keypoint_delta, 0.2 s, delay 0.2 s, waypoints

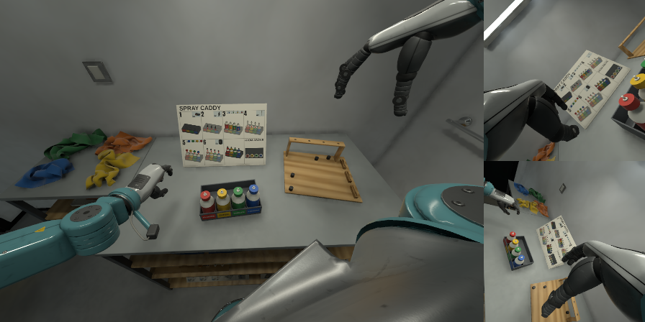R 230 130 295, 2 100 -1, -61 2 79, 89, tips 15 -7 124, 24 95 126, 6 99 125. L -230 399 313, -1 84 54, -20 53 -82, 24, tips 16 -19 124, 15 -73 125, 6 -44 73. Base. Head -32 45. Camera 613, 0 70 71, 100 0 0

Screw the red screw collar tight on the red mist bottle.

R433565541484500524498498459t500513500i500482500m500481500 L536530478463477535478480519t500499500i500499500m500500500 B500500500 E499499
